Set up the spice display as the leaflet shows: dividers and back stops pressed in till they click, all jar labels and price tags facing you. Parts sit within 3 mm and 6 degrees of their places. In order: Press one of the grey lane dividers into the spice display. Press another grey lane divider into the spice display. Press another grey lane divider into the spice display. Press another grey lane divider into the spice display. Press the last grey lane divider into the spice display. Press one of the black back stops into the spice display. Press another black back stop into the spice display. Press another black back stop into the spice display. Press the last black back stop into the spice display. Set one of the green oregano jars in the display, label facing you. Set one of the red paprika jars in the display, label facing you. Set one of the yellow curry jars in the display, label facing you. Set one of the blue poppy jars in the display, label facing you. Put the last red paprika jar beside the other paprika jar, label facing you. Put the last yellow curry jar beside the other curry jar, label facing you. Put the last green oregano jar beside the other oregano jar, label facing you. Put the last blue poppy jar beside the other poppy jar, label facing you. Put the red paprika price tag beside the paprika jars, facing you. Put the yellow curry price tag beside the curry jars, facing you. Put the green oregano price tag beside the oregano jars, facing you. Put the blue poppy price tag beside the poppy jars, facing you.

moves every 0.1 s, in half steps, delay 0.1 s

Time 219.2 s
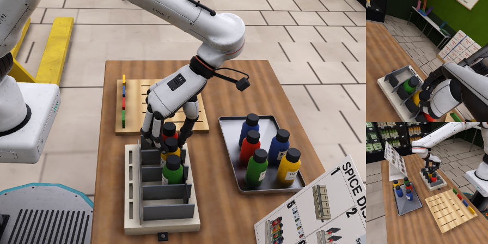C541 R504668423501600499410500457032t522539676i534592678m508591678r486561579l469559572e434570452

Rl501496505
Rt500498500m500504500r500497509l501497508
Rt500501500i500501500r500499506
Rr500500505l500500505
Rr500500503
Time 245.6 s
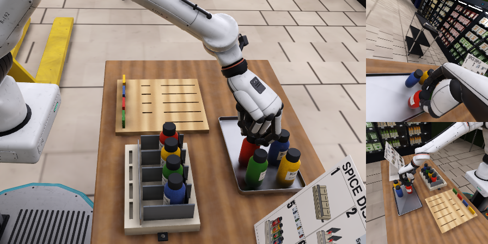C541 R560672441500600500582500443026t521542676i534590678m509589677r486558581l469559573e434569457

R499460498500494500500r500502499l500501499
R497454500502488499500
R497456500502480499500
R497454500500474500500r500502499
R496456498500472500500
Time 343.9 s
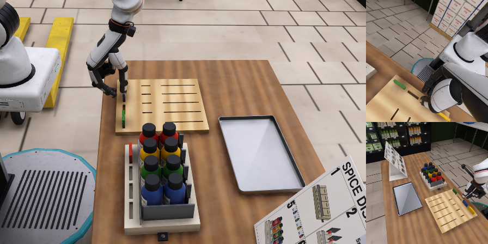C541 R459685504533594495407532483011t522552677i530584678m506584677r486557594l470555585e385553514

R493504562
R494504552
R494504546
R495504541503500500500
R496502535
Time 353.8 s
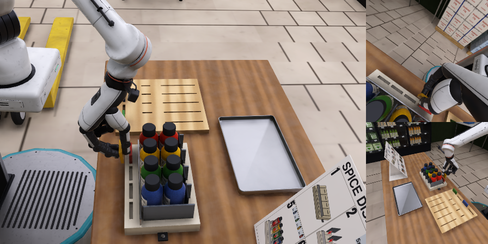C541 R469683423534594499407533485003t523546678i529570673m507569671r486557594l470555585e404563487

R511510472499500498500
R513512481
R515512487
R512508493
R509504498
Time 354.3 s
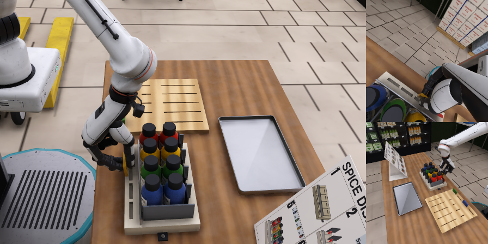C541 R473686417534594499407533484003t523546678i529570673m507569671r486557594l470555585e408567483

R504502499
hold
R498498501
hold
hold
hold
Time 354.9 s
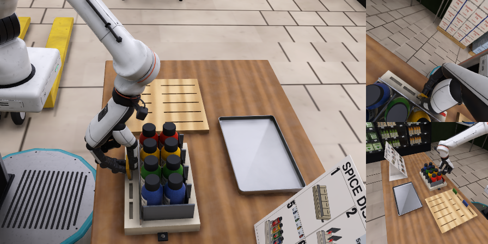C541 R474687417534594498407534484003t523546678i529570673m507569671r486557594l470555585e409567483

hold
hold
R498496504
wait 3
R500500500
R500502500500498497500
R500504500
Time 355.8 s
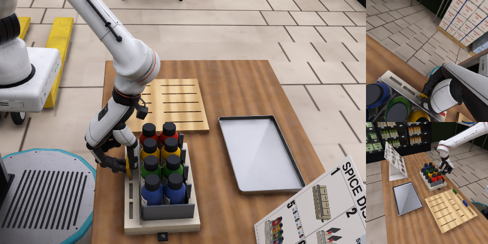C541 R474687417535594499407534484003t523546678i529570673m507569671r486557594l470555585e409567483

R498504501500498497500
hold
R498500501
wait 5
R498500501
hold
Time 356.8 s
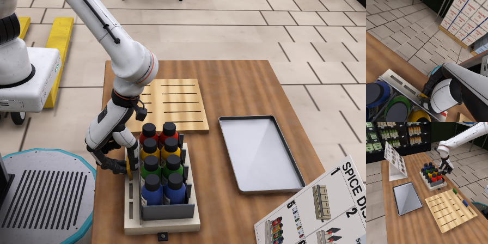C541 R475688417536593499408535483003t523546678i529570673m507569671r486557594l470555585e409567483

R498502501
hold
R498502501
R500502500
R498502501
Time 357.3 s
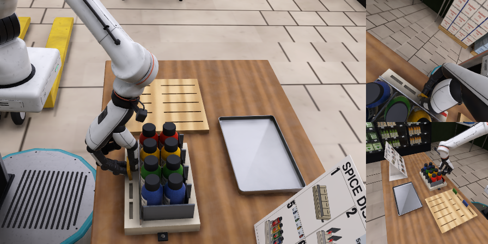C541 R475689417536593499408535483003t523546678i529570673m507569671r486557594l470555585e409568483

R498502501
R498502501t500502499
R498502501
Rm500496498
Ri500496499m500496498
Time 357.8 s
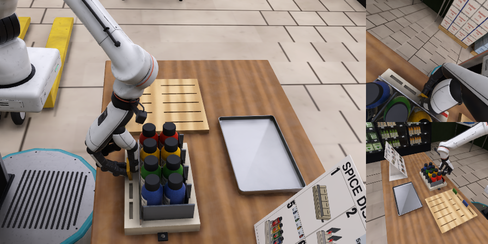C541 R474689417536593499408535483003t522545678i529570673m507569671r486557594l470555585e409568483

Rt500505499i500497499m500496498
Rt500507499
hold
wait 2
Rt500503499i500505502m500506504
Rt500504499
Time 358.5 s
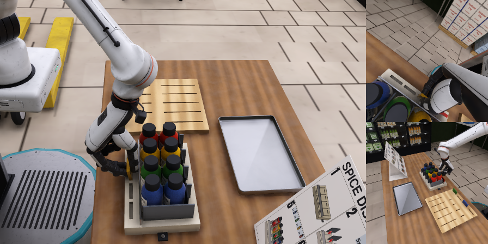C541 R474689417536593499408535483003t522545678i530570673m507568671r486557594l470555585e409568483

Rt500505498i499505502m500506504
Rt500505498i499504501m500507503
Ri500504501m500506503
Ri501504501m500506502
Rt500503500i501504501m500505502
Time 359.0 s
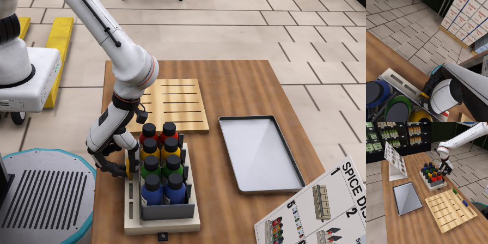C541 R475690417536593499408535483010t523548677i529578676m507579677r486557594l470555585e409568483

Rt499504500i501504501m500504501
Rt500505500i500504501
Rt499505500
Ri500501500
Rt499504499
Rt499502498
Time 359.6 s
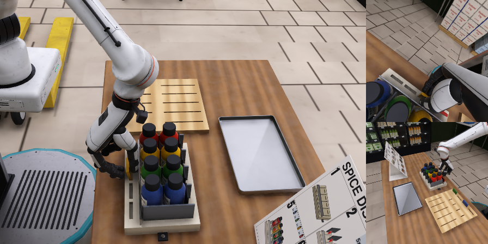C541 R475689417536593499408535483014t522548678i530583677m507584678r486557594l470555585e409568483

R498500501502500499500t498498499
R498500501502500496500t498498498
R498500501501500494500t499499498
R500498503498498494500t499500499
R500494503t499502500
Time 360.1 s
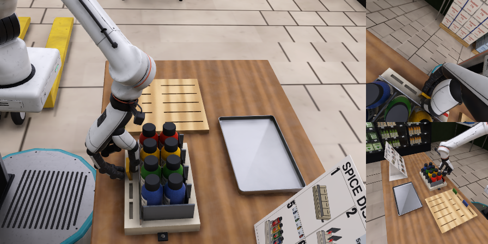C541 R475690417539592500409538483015t521547675i530583677m507584678r486557594l470555585e408567483

R498490501t499504501
R498488501t499503501
R498486501t499503501
R498484501
R496482501t500502500
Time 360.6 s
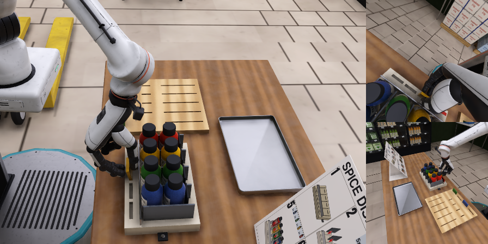C541 R475687417539592499409539482013t520550677i530583677m507584678r486557594l470555585e407566484

R494482502t501501499
R491484502t501500499
R487488502t501497499
R484492502t501498500
Rt502499501
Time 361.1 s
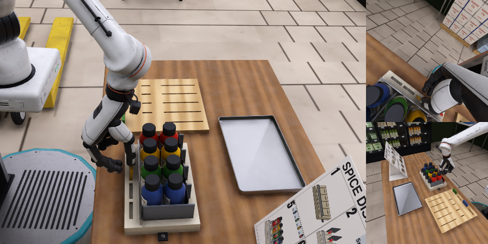C541 R472684418540592499410539483014t521548676i530583677m507584678r486557594l470555585e404564485

Ri500501501m499501500
Rt501500500
R498498501
hold
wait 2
R492496509
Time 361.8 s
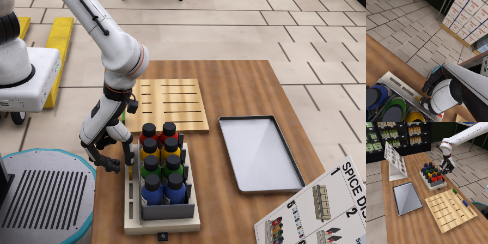C541 R472683418539592499409539483015t523548677i530584678m506585678r486557594l470555585e404564485

R483492517
R480492527
R482494536501502502500
R486496548
R490496557500500503500
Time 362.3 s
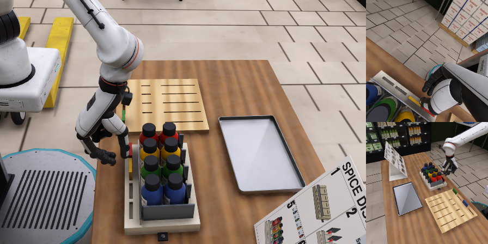C541 R468682426539592499409538483015t523548677i530584678m506585678r486557594l470555585e400561490

R489498570500500503500
R488500575501502504500
R489500580501502504500
R490500582501500504500
R490502577501500504500
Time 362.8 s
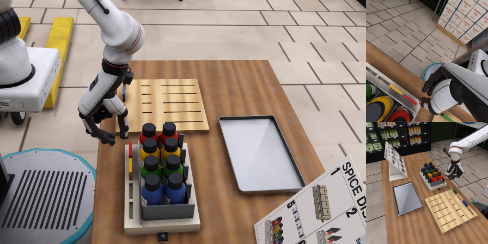C541 R465682446536593498408535484015t523548677i530584678m506585678r486557594l470555585e395557499

R489506573
R491508566501502502500
R493508558502502503500
R494506549502500503500
R495506544
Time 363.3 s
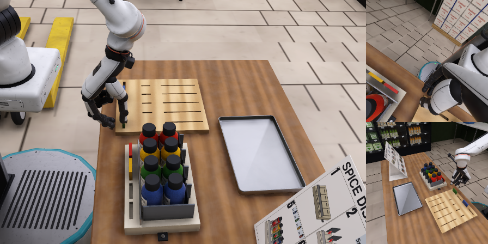C541 R463684463534594497407533485015t523548677i530584678m506585678r486557594l470555585e392555504

R494506539501500502500
R495504534
R495502526
R495504521
R498502511
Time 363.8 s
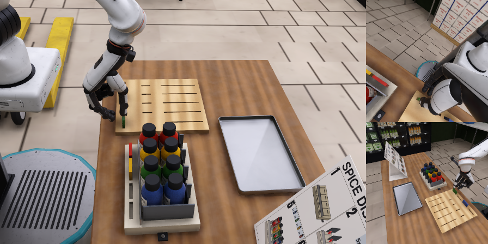C541 R462686471533594497407532485015t523548677i530584678m506585678r486557594l470555585e391555507

hold
hold
hold
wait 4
Rt500492500i500493498m500493497
hold
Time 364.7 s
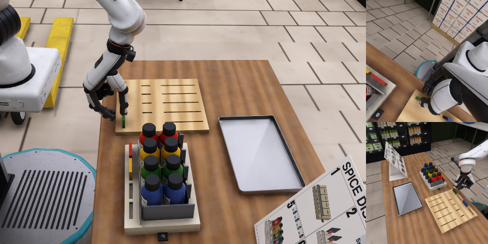C541 R462686472533594497407532485015t523548677i530584678m506585678r486557594l470555585e391555507

Rt500492500i500493498m500493497
Rt499491500i500493497m501493496
Rt499491500i500493497m501494496
Rt499493500i499493497m500494496
Ri499493497m500494496
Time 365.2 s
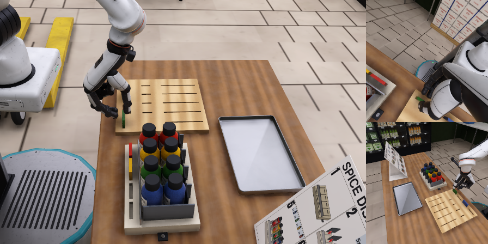C541 R462686472533594497407532485018t521533677i530572674m507573672r486557594l470555585e391555507

Ri499494497m500494496
hold
hold
R500504500i500499499
R500508500
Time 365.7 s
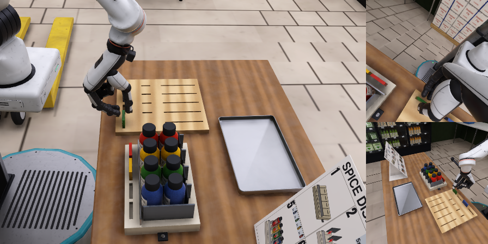C541 R462686472533594497407532485013t521532677i529565670m506566667r486557594l470555585e391555507

R503512500
R501516502
R501518502
R500518500
R500514500
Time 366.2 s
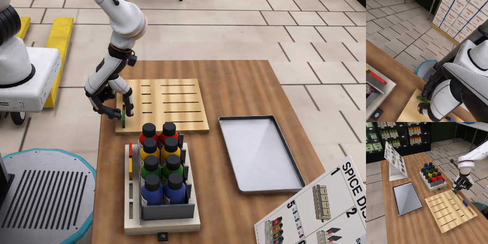C541 R463691472533594497407532485012t521532677i529564670m506566667r486557594l470555585e394556506

R500514500
R501508502
R503504500
hold
R500500500
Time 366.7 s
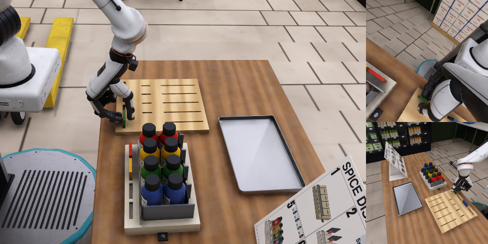C541 R464693472533594497407532485012t521532677i529564670m506566667r486557594l470555585e396557505

hold
Rt500499501i500500501
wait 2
Rt500507500i500499499
hold
Rt500508500i501500499
Rt501508500
hold
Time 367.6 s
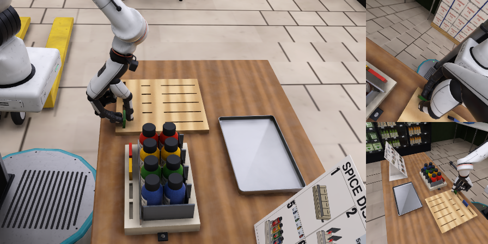C541 R464693472533594497407532485006t521539678i530565670m506566667r486557594l470555585e396557505

Rt500507500i499499499
Rt500507500i499497499
Ri499496499
Rt501510499i499497500m500498500
Rt501513498i499496499
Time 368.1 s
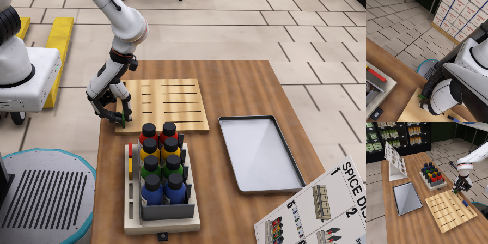C541 R464693472533594497407532485004t521541679i529566671m506566668r486557594l470555585e396557505

hold
Rt500506498i501498499m501499499
Rt500504498m501498498
Rt500503498
Rt500507498m500498498
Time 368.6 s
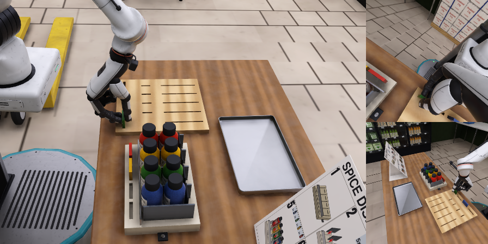C541 R464693472533594497407532485004t521541678i530566671m507566668r486557594l470555585e396557505

Rt501513497m500498498
R500498500t501516496m500497498
hold
R500496500
R500494500t500508499m500498500
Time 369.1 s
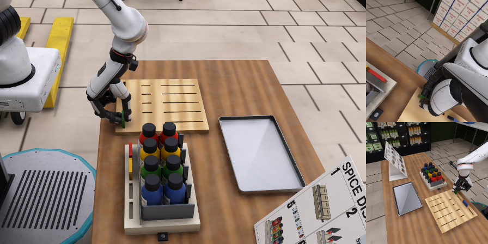C541 R464693472533594497406532485002t522543678i530567672m507567668r486557594l470555585e396557505

R500490500500500500500t500509499m500497500
R502486499t500508499m500496500
R502484499t500511499m500496499
R500482500t500513497m500496497
R500482500t501515496m500495496
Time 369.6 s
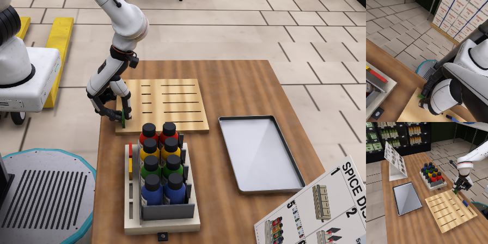C541 R464690472533594497406532485003t522543679i530567672m507566669r486557594l470555585e394556506

hold
hold
hold
R497498500
hold
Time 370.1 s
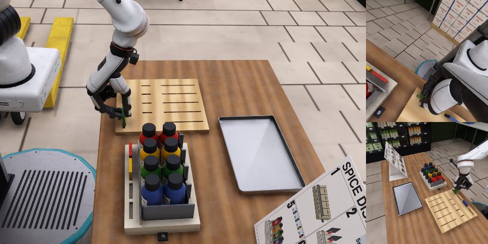C541 R464688472533594497406532485002t522544678i530568672m507566669r486557594l470555585e394556506

hold
hold
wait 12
R500488500
R499476498
R500468490
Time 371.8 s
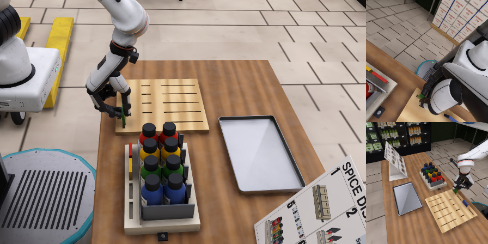C541 R464685472533594497406532485002t522544678i530568672m507566669r486557594l470555585e392555507

R502470479
R504480462
R503492446
R503498433497498500500
R506500426
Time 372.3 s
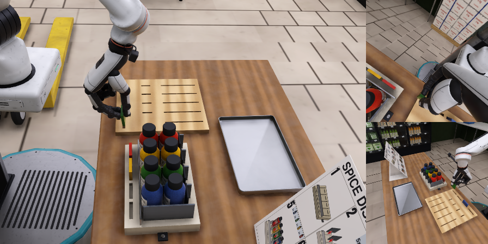C541 R465681460533594498407532484002t522544678i530568672m507566669r486557594l470555585e393556504

R506500421
R507500418497500500500
R507500415
R507500415496498498500
R507500415
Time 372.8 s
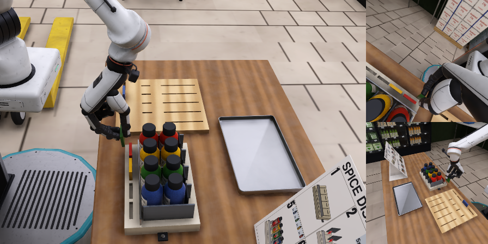C541 R467682438533594497407532483002t522544678i530568672m507566669r486557594l470555585e399559495

R507500418
R505500422
R503500430496500498500
R503498436
R503500440
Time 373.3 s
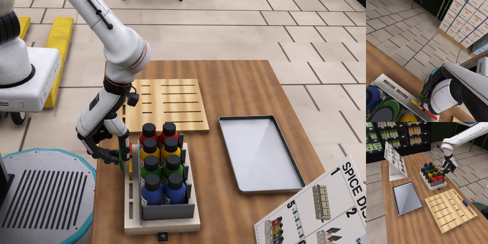C541 R469682417534594496407533482002t522544678i530568672m507566669r486557594l470555585e404564486

R505500446497498500500
R507502452
R509502461
R512504466
R515506477
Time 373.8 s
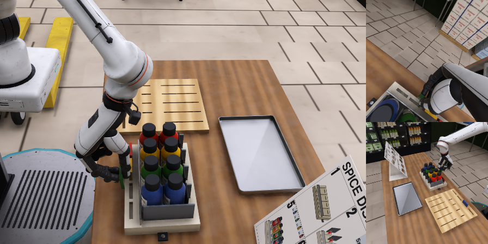C541 R471683404534594496407532481002t522544678i530568672m507566668r486557594l470555585e408569479

R515508487
R512508493
R509506498
hold
R500498503499500498500
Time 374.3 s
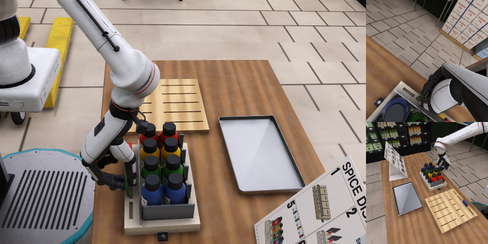C541 R475685402534594496407533481002t522544678i530568672m507566668r486557594l470555585e411572477

hold
hold
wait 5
R501500504
R502502503497500500500
R504504502
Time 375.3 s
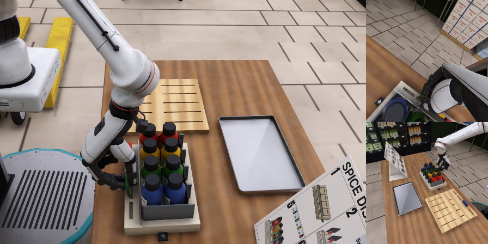C541 R475685402534594495408533481002t522544678i530568672m507566668r486557594l470555585e411571478

R504504502
R501502502
hold
hold
hold
hold
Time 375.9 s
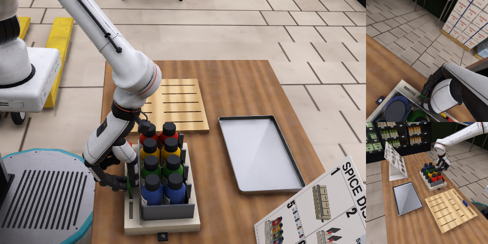C541 R476686402534594495408533480002t522544678i530568672m507566668r486557594l470555585e412572477

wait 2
R498500501
hold
R498500501
R498502501
hold
R497502502
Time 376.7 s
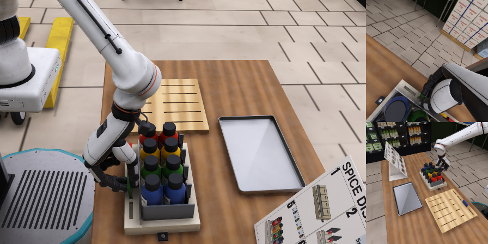C541 R476687402534594495408533480002t522544678i530568672m507566668r486557594l470555585e412572477

R497502502
R498504501
R498504501
R498502501
hold
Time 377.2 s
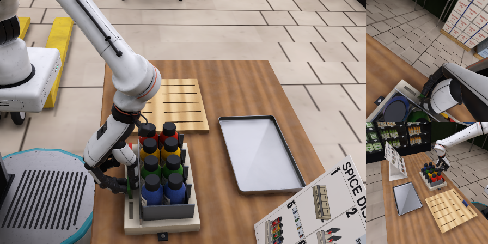C541 R476689402534594494408533480002t522544678i530568672m507566668r486557594l470555585e412572477

hold
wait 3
Rt501505499i500505502m500506504
Rt501506498
Rt501507498i500505502m500506504
Rt500508497i500505501m500506503
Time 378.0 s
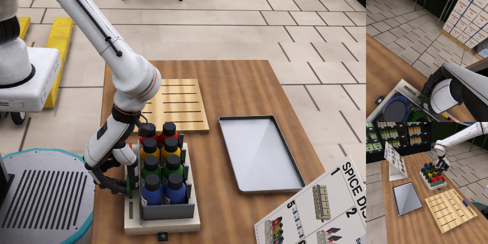C541 R476689402534594495408533480006t523546677i530574674m507573673r486557594l470555585e412572477

Rt500509497m500506503
R496498501i501504501m500506503
Rt500509498i501505502m500506502
Rt500508499i501505501
Rt499506500
